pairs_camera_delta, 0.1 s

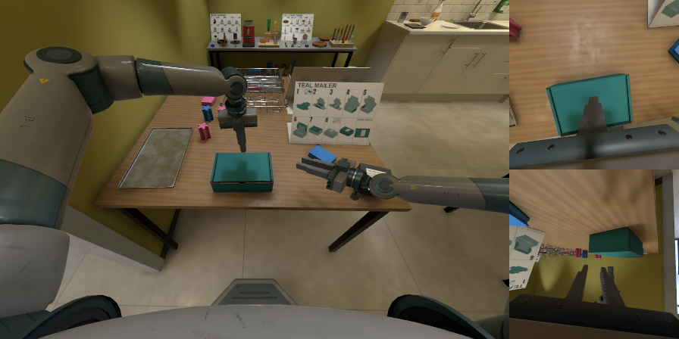R 181 -24 646, -75 -29 60, -65 53 -55, 30. L -46 -86 690, 7 63 77, 100 -5 -5, 0. Base. Head 0 50. Camera 1403, 0 -64 -77

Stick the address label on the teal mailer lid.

R: position x=+25 y=+7 z=+9 rotation rx=-7.0 ry=-2.6 rz=+19.7 | L: position x=+0 y=+0 z=+0 | base forward=+0 left=+0 turn_left=+0.0
